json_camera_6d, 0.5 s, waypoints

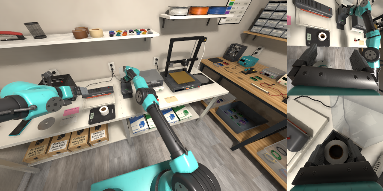R -208 -179 1056, -63 22 74, 52 -59 62, 67. L -346 -4 497, 16 -3 99, 93 -32 -16, 94. Camera 725, 0 -72 -70
{"right": {"position": [-0.208, -0.179, 1.056], "rotation": [-0.572, -0.778, -0.262, 0.521, -0.591, 0.616], "gripper": 0.067}, "left": {"position": [-0.346, -0.004, 0.497], "rotation": [-0.322, -0.946, 0.025, 0.933, -0.322, -0.164], "gripper": 0.094}}

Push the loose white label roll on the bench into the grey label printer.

{"right": {"position": [-0.207, -0.175, 1.060], "rotation": [-0.572, -0.777, -0.262, 0.521, -0.591, 0.616], "gripper": 0.057}, "left": {"position": [-0.345, -0.004, 0.496], "rotation": [-0.322, -0.947, 0.025, 0.933, -0.321, -0.164], "gripper": 0.094}}
